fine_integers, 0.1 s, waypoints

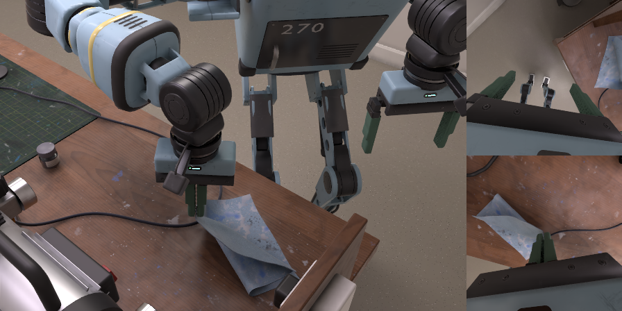R 537 -311 853, 2 -5 -100, -13 -99 5, 3. L 498 26 922, 0 0 -100, 0 -100 0, 110. Camera 1017 -307 1406, -73 8 -68, 11 99 0
53742,-31063,85270,30844,-1996,349,256,49783,2622,92227,31409,16,-5,11000

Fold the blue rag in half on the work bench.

52000,-36969,79763,30749,-5823,244,586,49791,2640,92244,31413,17,-7,11000
